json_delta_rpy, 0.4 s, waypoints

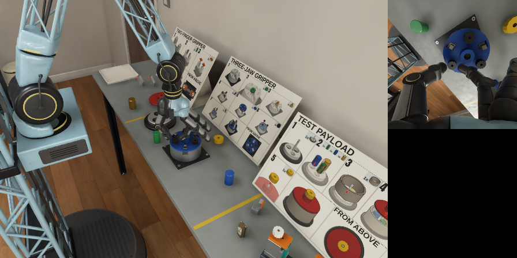R 473 -126 108, 1 0 -100, 86 -50 1, 24, tips 0 -25 176, 30 125 157, 0 23 178, -30 124 157. Camera 153 -910 784, 36 71 -61, 89 -45 0

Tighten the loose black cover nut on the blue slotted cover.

{"arm": {"position": {"x": 0.2, "y": 0.5, "z": -0.2}, "rotation": {"roll": -0.1, "pitch": 0.1, "yaw": 46.4}, "thumb": {"thumb_x": 0.0, "thumb_y": -0.9, "thumb_z": 0.2}, "index": {"index_x": 0.0, "index_y": 0.3, "index_z": -0.2}, "middle": {"middle_x": 0.0, "middle_y": 0.8, "middle_z": 0.0}, "ring": {"ring_x": 0.0, "ring_y": 0.6, "ring_z": -0.5}}}
